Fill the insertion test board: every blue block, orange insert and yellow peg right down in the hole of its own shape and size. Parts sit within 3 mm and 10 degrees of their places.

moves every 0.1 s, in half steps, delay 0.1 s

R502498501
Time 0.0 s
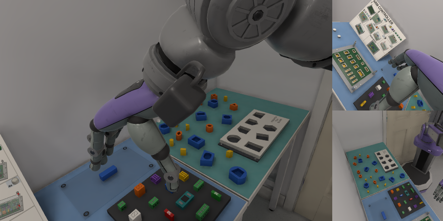C529 R484551302500600500408500538093t515490622i521603619m504605623r487605619l472601598e534508301

hold
Ri501500500r500493502l500498501
Ri502500500m501500500r500464501l501481507
Rm502500500r501442485l504457503
Rm502500500r503440464l509440482
Ri501500500r504463462l509453467
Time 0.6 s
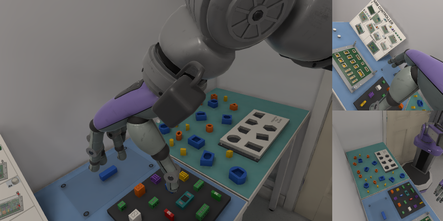C529 R484551302500600500408500538093t515490622i523603619m505605623r487557614l474569605e534508301

Rr503485473
Rl502495488
Rr500499495l501499498
R504494502l501499498
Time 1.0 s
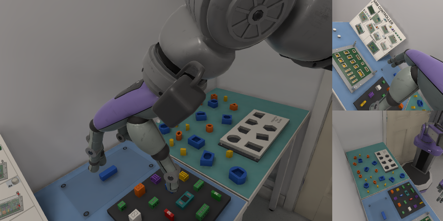C529 R484551302500600500408500538093t515490622i524603619m506605623r491532580l481534574e534508301

R504482502r500500498e500486500
R502468501l501499498e499470497
R501452503l501500498e499454497
R501444503e498446499
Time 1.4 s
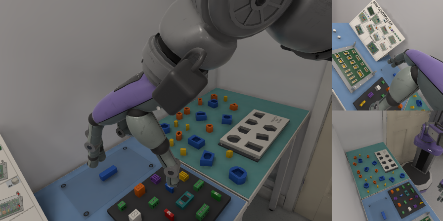C529 R484547302500600500408500538093t515490622i524603619m506605623r491532579l481532572e534502301

R502440501e498444499
R502446501e499448497
R504450502e501452498
R504450502e501452498
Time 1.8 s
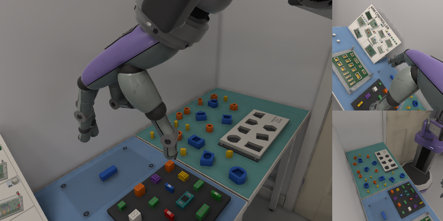C529 R484537302500600500408500538093t515490622i524603619m506605623r491532578l481532571e534494301

R502450501e499452497
R502450501e499452497
R501452503e499454497
R503454504e500456500
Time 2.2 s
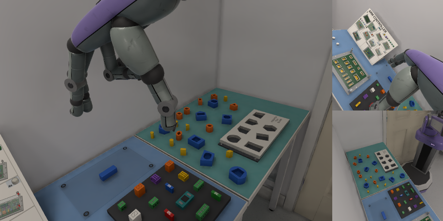C529 R484526302500600500408500538093t515490622i524603619m506605623r491532578l481532570e534482301

R504462502e500464500
R502476501
hold
hold
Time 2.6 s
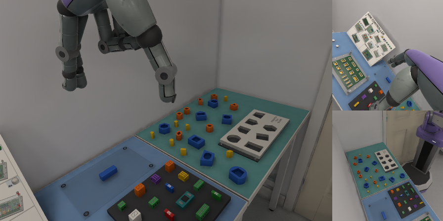C529 R484520302500600500408500538093t515490622i524603619m506605623r491532578l481532570e534477301

hold
hold
hold
B500503497
B502513487
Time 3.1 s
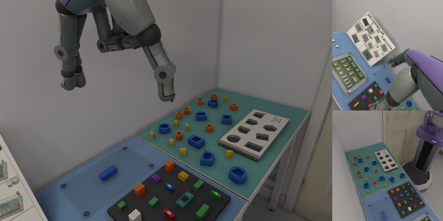C529 R484520302500600500408500539093t515490622i524603619m506605623r491532578l481532570e534477301

B504527473
B507541460
B509551450
B511558442
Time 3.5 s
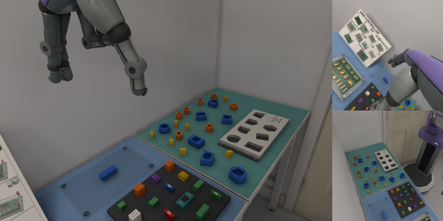C529 R474520309500600500412500548093t515490622i524603619m506605623r491532578l481532570e523477302

B512563436
B513563436
B512559440
B510551448
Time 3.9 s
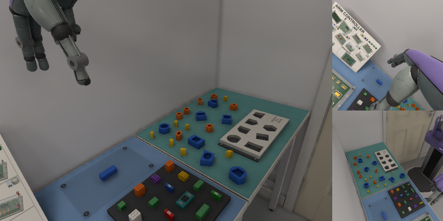C529 R457520323500600500422500563093t515490622i524603619m506605623r491532578l481532570e505477309

B507543457
B504529471
B502515485
hold
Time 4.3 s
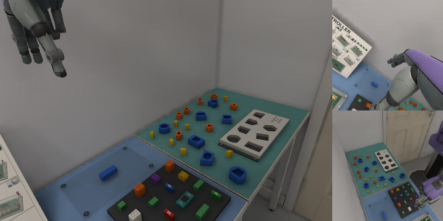C529 R450520332500600500428500570093t515490622i524603619m506605623r491532578l481532570e497477313

hold
hold
hold
hold
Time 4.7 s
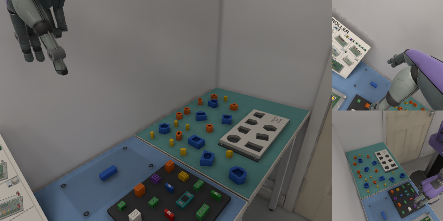C529 R450520333500600500428500570093t515490622i524603619m506605623r491532578l481532570e497477313

hold
hold
R508508515t500503500i500498501m500497500
R513522533500502500500t500506500i500495502m500494500
R520542559500504500500t500509500i500492502m500491500
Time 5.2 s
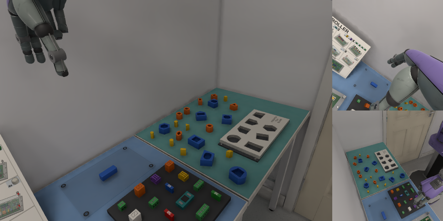C529 R451522335500600500428500570093t515493622i524601620m506602623r491532578l481532570e497479315

R523556574500504500500t500510500i500491503m500490500
R529566581500506500500t500511500i500491502m500489500
R533568581500506500500t500510500i500492502m500490500
R536570585500506500500t500503500i500493501m500495500
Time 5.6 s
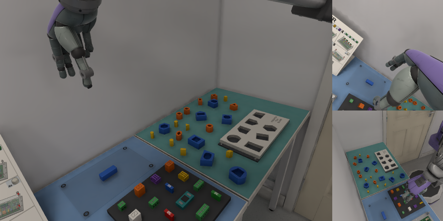C529 R455533348501600500431501572071t515504622i524591622m506591623r491532578l481532570e500487324

R538570590502506501500t500501500i500496500m500497500
R537570592502508501500t500501500
R537568592502508501500t500502500
R535570591500508500500t500504500i500498500m500497500r500499499
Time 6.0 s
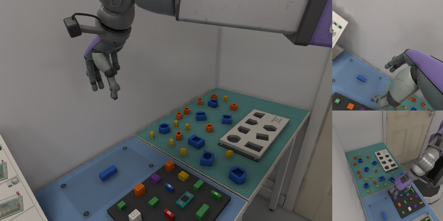C529 R463549369500600500434500575063t515508622i524586623m506586623r491532578l481532570e507502342

R535572591500508500500t500501500i500501500m500499500
R532572588502510501500i500501500
R533570586502510501500i500501500m500501500
R532570588502508501500
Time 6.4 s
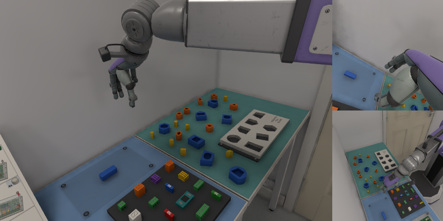C529 R469564386500600500439500579061t515509622i524586623m506585623r491531578l481532570e511514356

R531570589500508500500
R534572589500508500500
R535570587502508501500
R538568586502508501500
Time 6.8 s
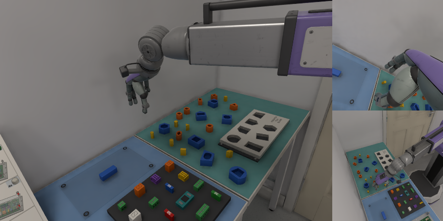C529 R475579404500600500443500582061t515509622i524586623m506585623r491531578l481532570e515527370

R537564588502508501500
R536568589500508500500
R533572590502508501500
R532576592502508501500
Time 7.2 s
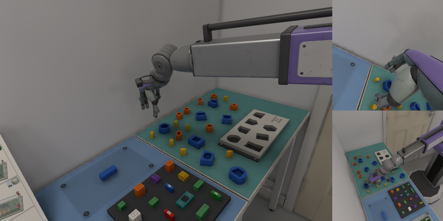C529 R481591419500600499447501585061t515509622i524586623m506585623r491531578l481532570e518536381

R530570591502508501500
R531568589500508500500
R533566581500506500500
R530564571502506501500
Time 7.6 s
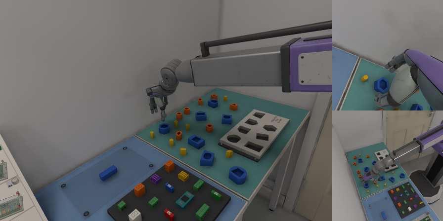C529 R487608440500600499452501588061t515509622i524586623m506586623r491531578l481532570e521552400

R523564556
R515556537503504499500
R507544517
R504524504
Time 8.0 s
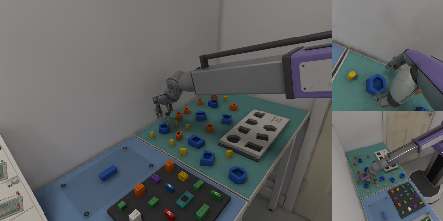C529 R490620448500600500454500589061t515509622i524586623m506586623r491531578l481532570e523562407

hold
hold
hold
R500496500
hold
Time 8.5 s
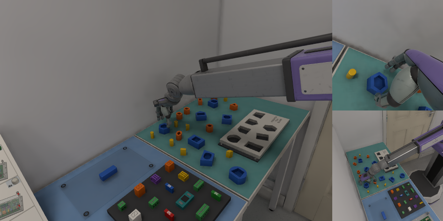C529 R491621448500600500454500589061t515509622i524586623m506586623r491531578l481532570e523564407

hold
R503494499
hold
hold
hold
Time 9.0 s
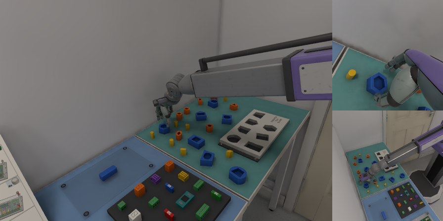C529 R491621448500600500454500589061t515509622i524586623m506586623r491531578l481532570e523563407

R501512498499502502500t500502500i500497500m500498500
R501526498t500503500
R501532498t500512499i500494500m500495499r500500498l501500498
R501526498t500502500i500498500m500498500r500501500l501500500
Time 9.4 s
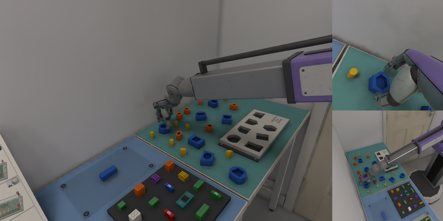C529 R490624448500600500455500589057t515511622i524583623m506584623r491531578l481532570e523565407

R502516496t500504499i500496500m500497499r500500499l501500500
Rt500496500i500501500m500501500r500500501l500500501
Rl500500501
hold
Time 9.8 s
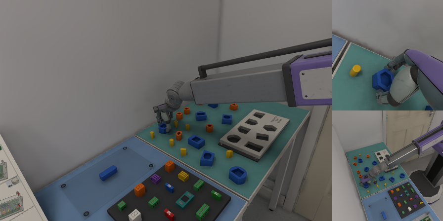C529 R490627448500600500455500589051t515515622i524581623m506582622r492531578l482532570e523569407

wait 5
Rt500503500i500496500m500497500
Rt500504500i500494500m500496500
Rm500496500
R503498499t500503500i500495500m500496500
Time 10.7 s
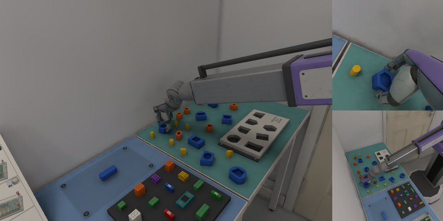C529 R490627448500600500455500589047t515516622i524577623m506579623r492531578l482532570e523569407

Ri500499500m500496500
Rt500497500m500496500
Rt500503500i500498500m500499500
Rt501514498i499492500m500495499r500499497l501500498
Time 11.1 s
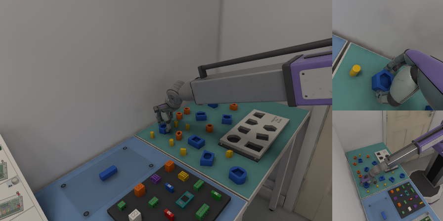C529 R490627448500600500455500589046t515515622i524576623m506576623r492531578l482532570e523569407

Rt501524494i499488498m500491497r500499496l502499496
Rt502525493i499487498m500489497r500499496
Rt502527492i498484497m500486496r500499496l502499496
R502496501t502526493r500499496l502499496
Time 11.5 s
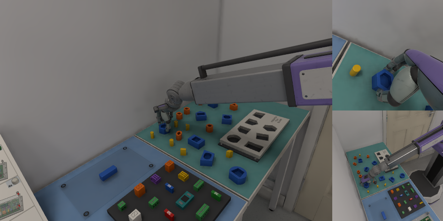C529 R490627448500600500455500589042t515518622i524575623m506576622r492530575l483531566e523569407

R502486501r500499496l501499496
R502474501r500499496l501499496
R500464500r500499496
R501464498r500499496l500500498
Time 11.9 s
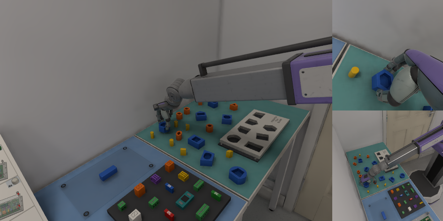C529 R490623448500600500455500589042t515518622i523575623m506575622r492529570l484530561e523565407

R501474498r500499496l500501498
hold
Rr500500497l500501499
hold
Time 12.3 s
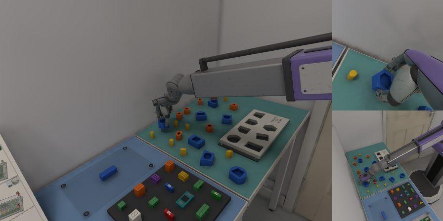C529 R490620448500600500455500589042t515518622i523575623m506575622r492528566l483531558e523563407

hold
R514482498r500500497l501500499
R529470496500498500500
R556472495500496500500
R580486491500494500500
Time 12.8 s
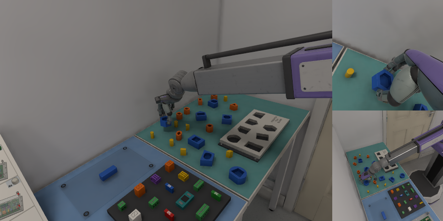C529 R494617447500600500454500589042t515518622i523575623m506575622r492528564l483531556e525560407

R600494487500492500500
R612496487500492500500
R615498484498492499500
R615500484498490499500
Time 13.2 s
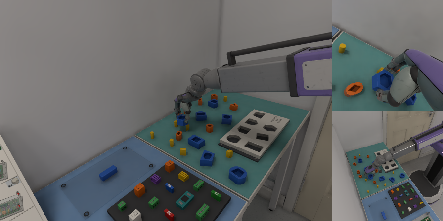C529 R513616445499600500450500587042t515518622i523575623m506575622r492528564l483531556e543559404

R614500486498490499500
R613500489500490500500
R612498491500490500500
R612498491498490499500
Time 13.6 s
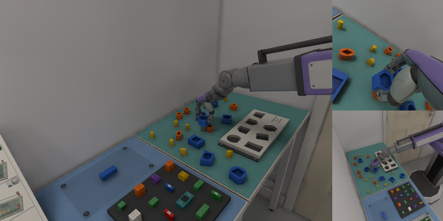C529 R536616443499600500444500583042t515518622i523575623m506575622r492528564l483531556e564558401

R613498489498490499500
R613498489499490497500
R615498488501490498500
R616498487500490500500
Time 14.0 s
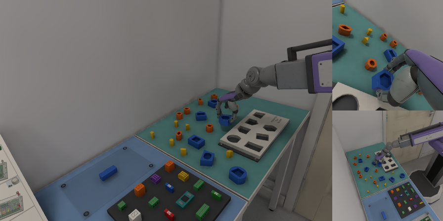C529 R559616441500600499438500579042t515518622i523575623m506575622r492528564l483531556e585557399

R613498485498490499500
R612498487499492497500
R610500486499492497500
R610502486500492500500
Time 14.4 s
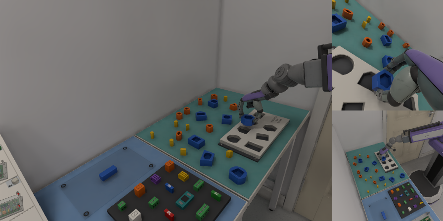C529 R581616438500600500433500575042t515518622i523575623m506575622r492528564l483531556e605557397

R600504487498492499500
R588506490499494497500
R556516495
R526522497
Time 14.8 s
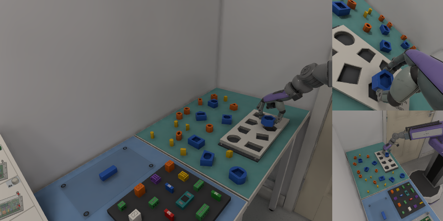C529 R601618436500600500430500571042t515518622i523575623m506575622r492528564l483531556e624558395

R507518499
hold
hold
hold
hold
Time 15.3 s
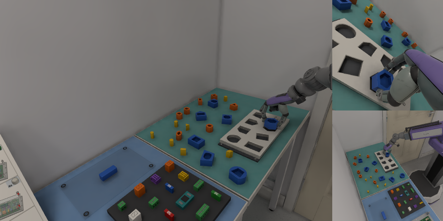C529 R602620436500600499430501571042t515518622i523575623m506575622r492528564l483531556e625560395

hold
R498500499
Ri499485498m499487497r499501498
R498500499
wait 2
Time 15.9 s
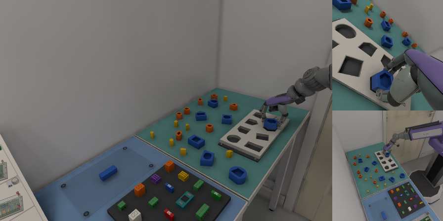C529 R602620435500600499430501571042t515518622i524574623m506575623r492529564l483531556e624560395

R500500500502498501500
R499504502503496504500
R499508502
R502510501
R501512498
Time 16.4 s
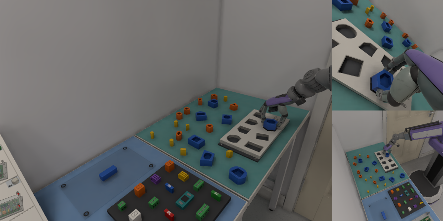C529 R602621436499600500429499570042t515518622i524574623m506575623r492529564l483531556e625561396

R501514498
R499514497
R498514499
hold
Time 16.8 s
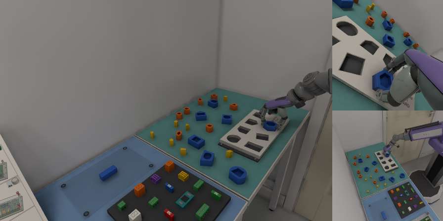C529 R602625436499600500429499570042t515518622i524574623m506575623r492529564l483531556e625564396

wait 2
R500502500t501514497i500493499m500494498r500500499
Rt501500500i500501500m500501500r500500499l499500500
Rt500499500r499500500l499500500
Rr499500500l501500500
